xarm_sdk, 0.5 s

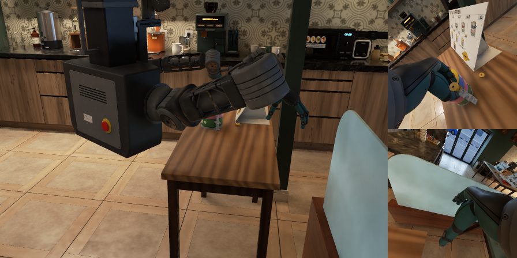R 362 -445 1054, 14 5 -99, 26 -96 -1, 96, tips 15 -12 123, 21 106 124, 4 106 125, -13 107 122. L 670 64 977, 1 0 -100, -90 -44 -1, 22, tips 15 -27 125, 24 -65 126, 6 -64 125, -10 -40 66. Base. Camera -628 -878 1438, 70 60 -38, 65 -76 0
right.set_servo_cartesian([362.1, -445.3, 1053.5, -179.2, -8.3, 15.1])
right.set_gripper_position(850)
right.move_thumb(15.0, -11.9, 123.1)
right.move_index(21.1, 105.6, 124.2)
right.move_middle(4.0, 106.2, 125.3)
right.move_ring(-12.5, 106.7, 121.6)
left.set_servo_cartesian([669.7, 64.3, 976.5, -179.6, 0.1, -63.6])
left.set_gripper_position(198)
left.move_thumb(15.0, -27.2, 124.8)
left.move_index(23.7, -64.7, 125.6)
left.move_middle(6.3, -64.5, 125.4)
left.move_ring(-9.9, -40.2, 65.9)
base.move(0.0, 0.0, 0.0)

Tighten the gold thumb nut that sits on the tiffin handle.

right.set_servo_cartesian([362.2, -445.3, 1053.6, -179.2, -8.2, 15.1])
left.set_servo_cartesian([668.4, 65.0, 974.5, -180.3, 0.2, -89.0])
left.set_gripper_position(59)
left.move_thumb(16.0, -37.4, 121.4)
left.move_index(22.5, -62.4, 124.1)
left.move_middle(6.3, -62.0, 123.3)
left.move_ring(-9.9, -40.3, 60.6)
